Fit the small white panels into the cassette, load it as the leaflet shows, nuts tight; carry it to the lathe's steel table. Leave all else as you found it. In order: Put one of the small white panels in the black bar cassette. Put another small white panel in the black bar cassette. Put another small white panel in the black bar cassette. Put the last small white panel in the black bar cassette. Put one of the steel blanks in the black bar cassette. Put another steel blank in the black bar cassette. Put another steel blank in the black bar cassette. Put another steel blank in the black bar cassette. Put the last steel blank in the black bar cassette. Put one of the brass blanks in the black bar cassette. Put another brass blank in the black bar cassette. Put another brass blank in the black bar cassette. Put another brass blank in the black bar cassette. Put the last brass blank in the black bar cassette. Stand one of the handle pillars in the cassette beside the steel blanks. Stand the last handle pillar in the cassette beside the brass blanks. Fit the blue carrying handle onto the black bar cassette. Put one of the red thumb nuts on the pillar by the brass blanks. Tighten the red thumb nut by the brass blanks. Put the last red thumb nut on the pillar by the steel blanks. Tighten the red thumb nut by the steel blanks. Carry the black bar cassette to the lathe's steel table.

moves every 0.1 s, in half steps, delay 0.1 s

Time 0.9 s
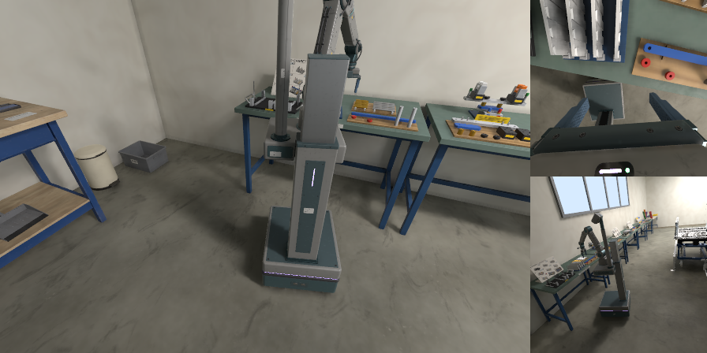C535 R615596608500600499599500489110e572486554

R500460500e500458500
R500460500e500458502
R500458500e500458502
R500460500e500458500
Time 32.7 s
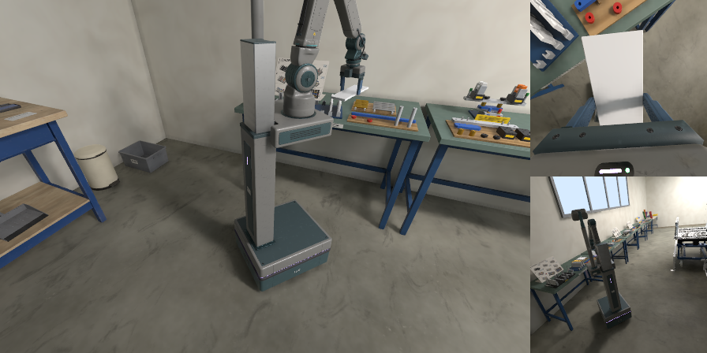C535 R606587568510599503562496422084e553463531

R419502596482536501500
R423500596482536501500
R419502598480536501500
R413502599480536501500
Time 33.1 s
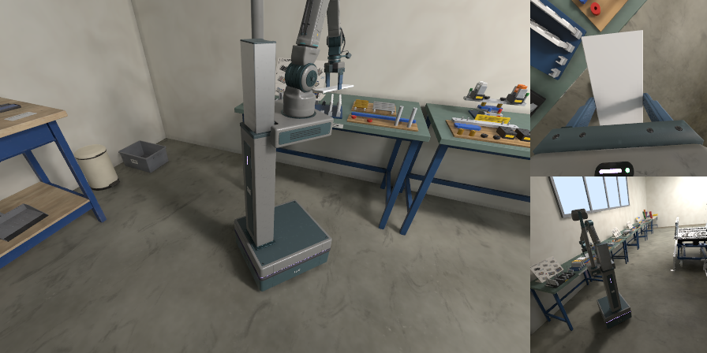C535 R589587589509599486541483411084e555465542

R411502603480536501500
R414500609482534501500
R414498607482534501500
R413498603480536501500
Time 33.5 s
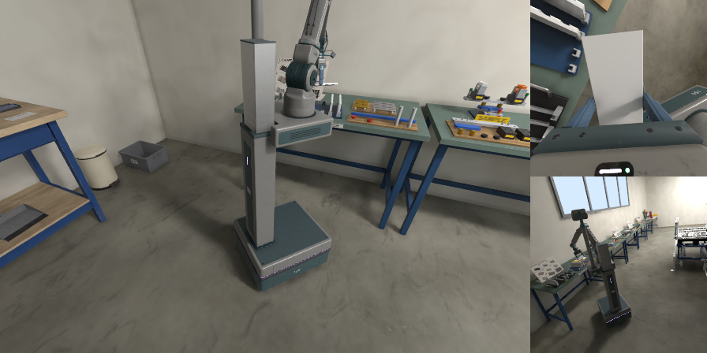C535 R571587612502595470518470406084e560472561

R413496601480534499500
R415496605480534499500
R416496606482534501500
R416496606482534501500
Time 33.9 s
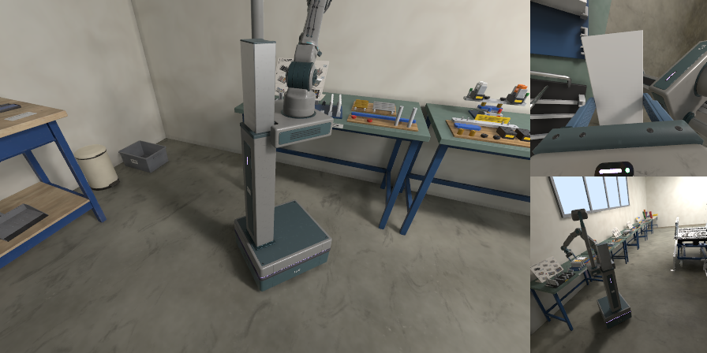C535 R552587634493590456494456411084e559485582

R417498602482534501500e479598592
R419504598482534501500
R433518577484528501500
R452530554490520501500
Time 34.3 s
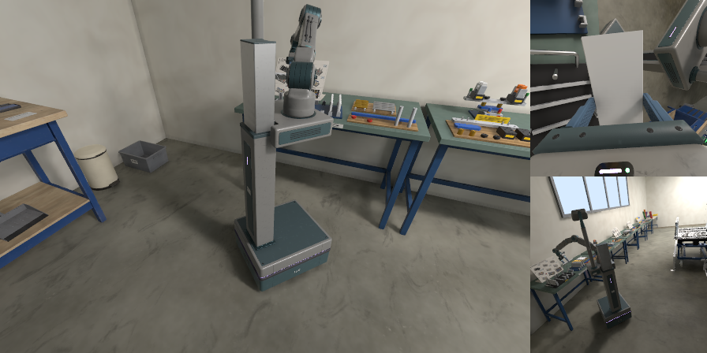C535 R535587656480583447473444422084e554506602

R472546530496512500500
R489556515
R498562504
R502562500
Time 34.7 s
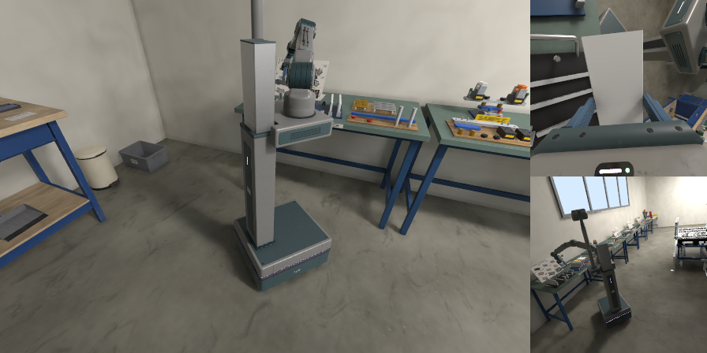C535 R530597662477581446468441426084e550520610

R504564500
R504566502
R502566502
R502566498500500500500
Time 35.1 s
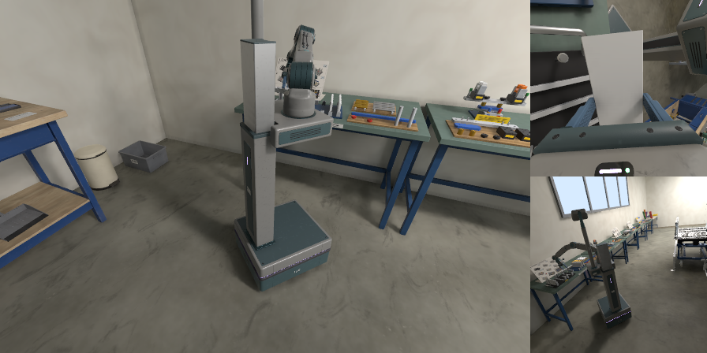C535 R530611662477581446468441426084e550527613

R502564498
R502558500
R500544502
R500528502
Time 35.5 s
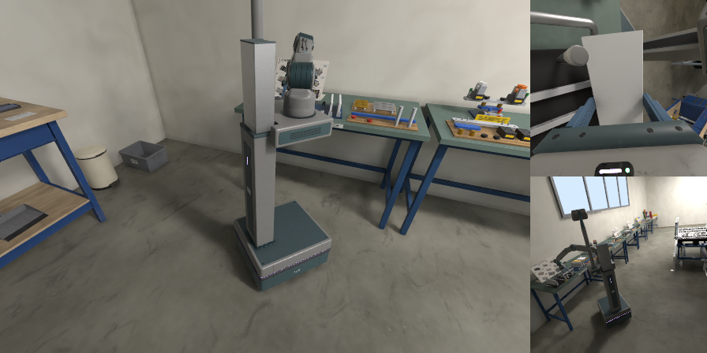C535 R531625662477581446468441426084e550535615

R500520502
R502520500
hold
R500502500
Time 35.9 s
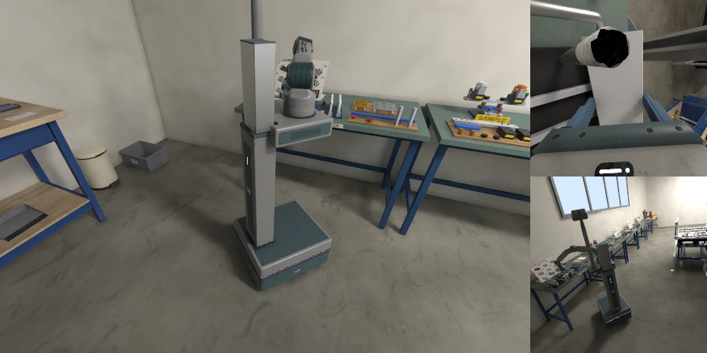C535 R531629663477581446468441426084e550540616

hold
hold
R500496498500500500514
R500496494500500500513
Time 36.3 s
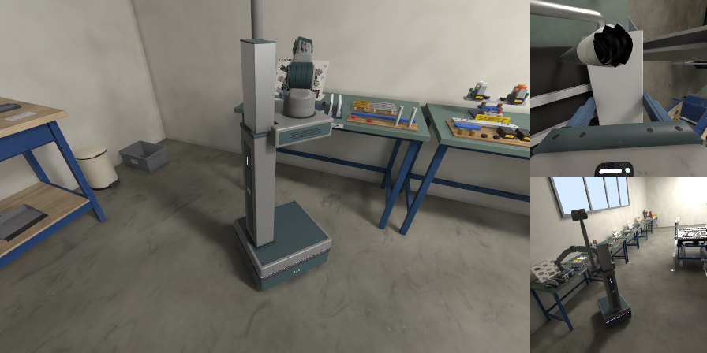C535 R531630663477581446468441426084e549540616

hold
R500498498
R502490506
R505482512
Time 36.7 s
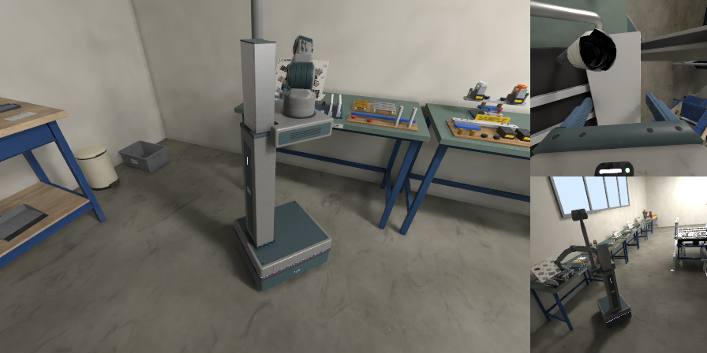C535 R531629662477581446468441426097e550539616

R505480514
R505478514
R507472518
R510466521
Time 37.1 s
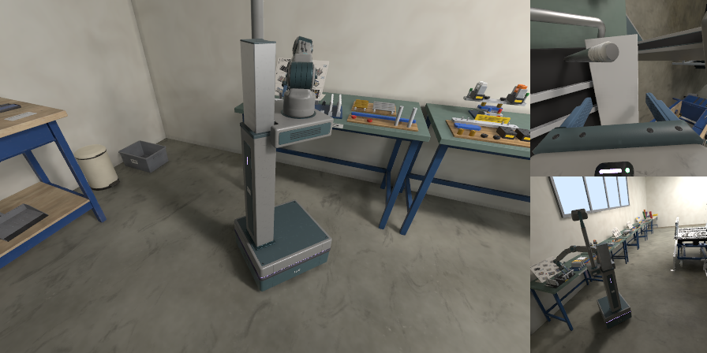C535 R532624665477581446468441426097e549540616

R510466523
R510468521
R507480514
hold
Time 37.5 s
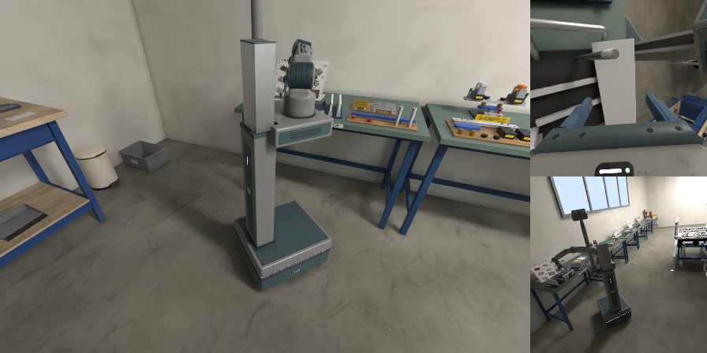C535 R534617670477581446468441426097e548543617

hold
hold
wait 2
Re492498501
Re480498503
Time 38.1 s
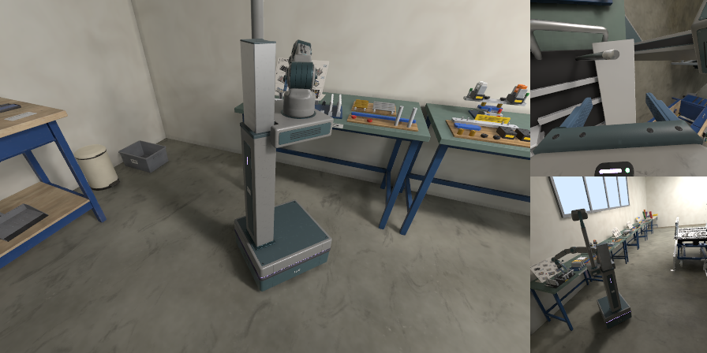C535 R534617670477581446468441426097e548544617

Re474498504
Re474498502
Re474500502
Re474502502
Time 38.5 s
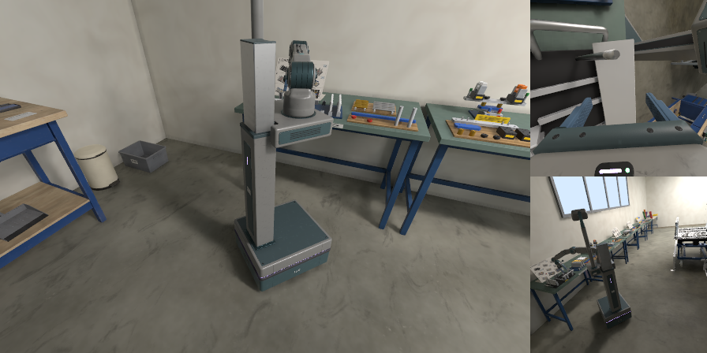C535 R534617670477581446468441426097e544544618

R500498500500500500460
R497496492506500498460e471462494
R494494476516500495460
R487488463525500490469
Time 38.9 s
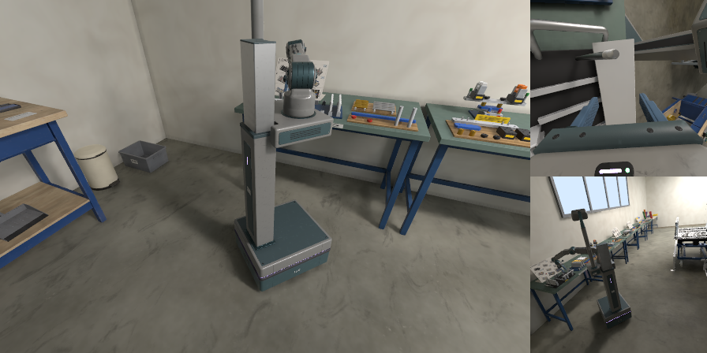C535 R534617670477582447468442425059e539541617

R486488453533500486500
R486486447539500483500
R485482439543500481500
R485478435547500481500
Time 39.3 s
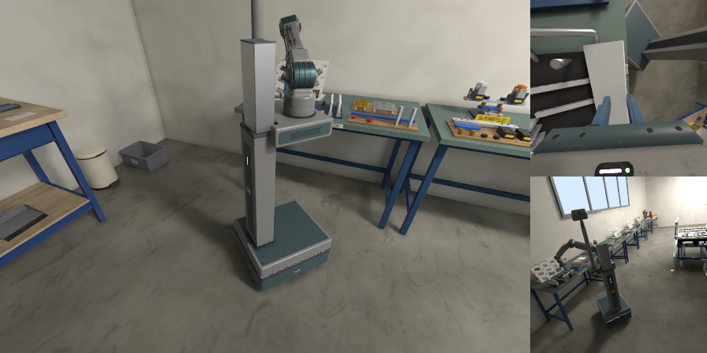C535 R531615661485593467463464414028e528512607

R487478433549500478500
R489482439547498481500
R492488452539498483500
R498494470531500486500
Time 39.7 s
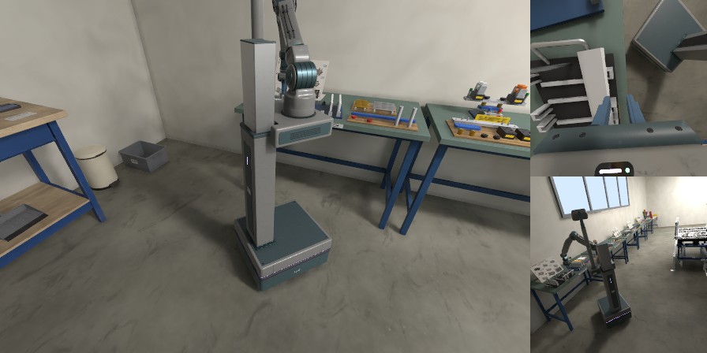C535 R528611648499600501461501408028e519488586

R501500484525500488500
R503502490521500490500
R504504496520500493500
R504508500521500490500
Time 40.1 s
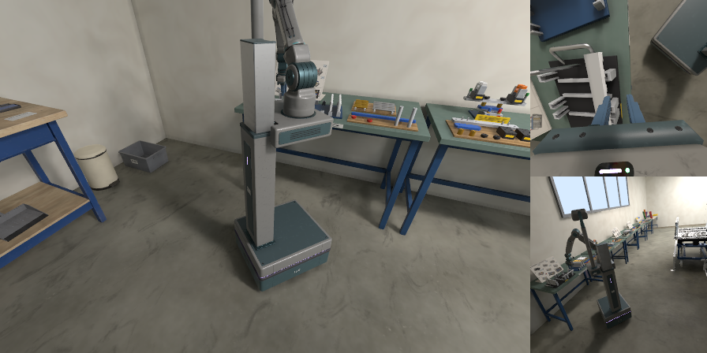C535 R528610643508597521462522410028e514483578

R502510502521500490500
R502510504521500490500
R504508506521500490500
R504510506521500490500
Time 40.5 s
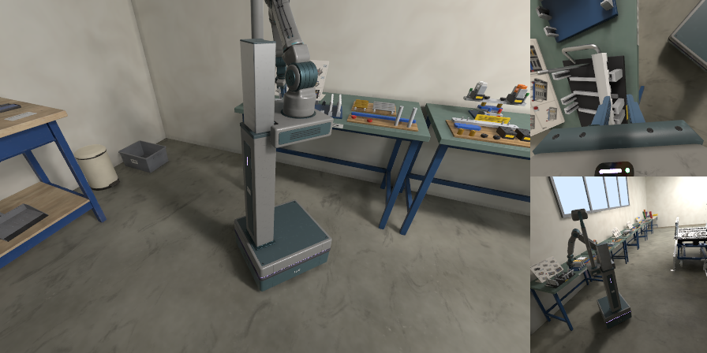C535 R528612644514592536464538415028e509483576

R502510506521500492500
R503510508521500492500
R502508506521500490500
R500508504521500490500
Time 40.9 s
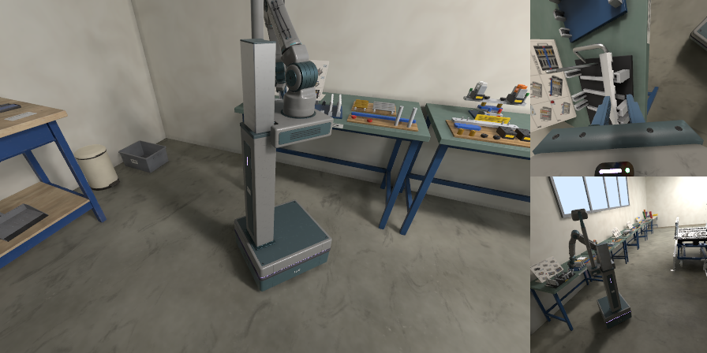C535 R529614645520585549467553422028e503486577

R502510506523500490500
R505512508523500490500
R502510506521500492500
R500508506521500492500
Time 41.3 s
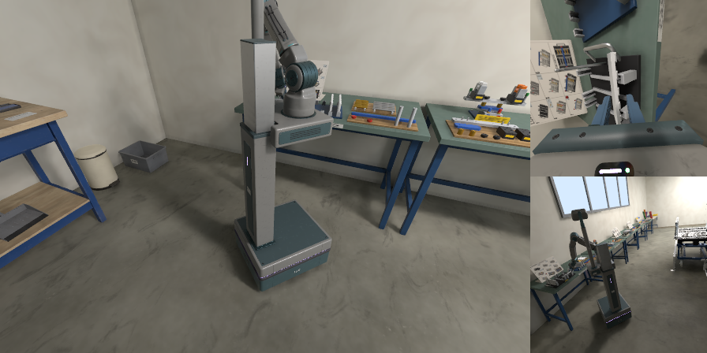C535 R530616647525574562472567432028e495492579

R502508504520500493500
R502506504516500493500
R502502502510500495500
hold
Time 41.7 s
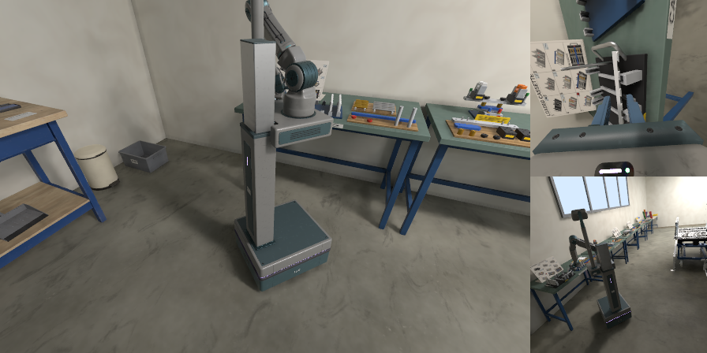C535 R530617648529564572475577441028e489499581

hold
hold
hold
R503508508
R507518514502500502500
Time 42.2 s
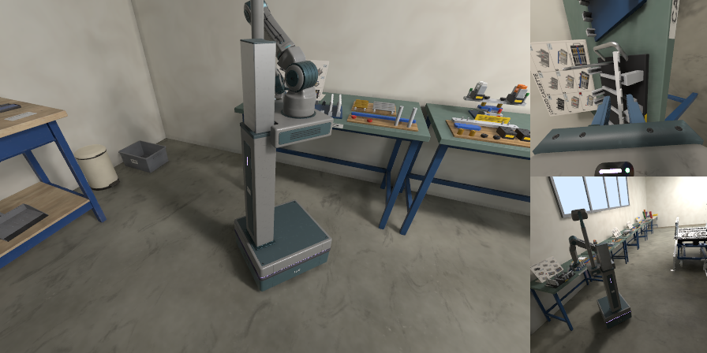C535 R530617648530562573476578443028e488500581

R507520520
R509516519502500500500
R509516519e497524518
R510518521
